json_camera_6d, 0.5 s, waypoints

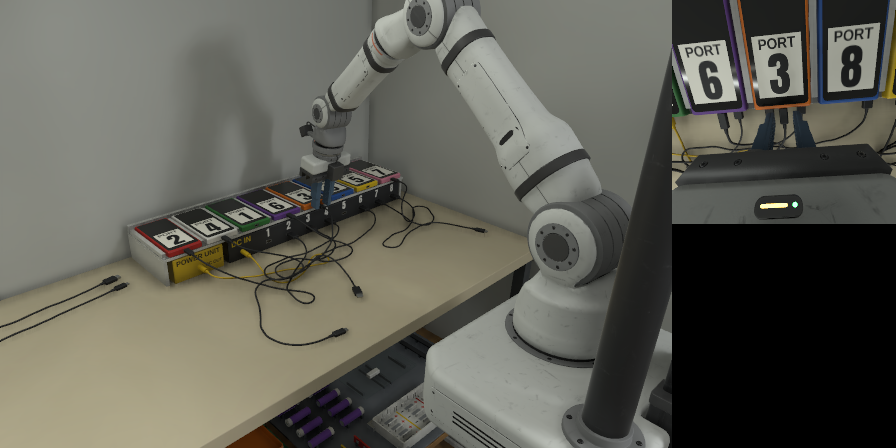R -35 -53 1324, -12 83 54, 75 -29 60, 24. Base. Camera 600, 0 -90 -43
{"arm": {"position": [-0.035, -0.053, 1.324], "rotation": [-0.657, -0.471, 0.589, 0.745, -0.285, 0.603], "gripper": 0.024}, "base": [0.000, 0.000, 0.000]}

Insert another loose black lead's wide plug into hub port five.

{"arm": {"position": [-0.024, -0.059, 1.291], "rotation": [-0.822, -0.391, 0.414, 0.550, -0.358, 0.755], "gripper": 0.028}, "base": [0.000, 0.000, 0.000]}
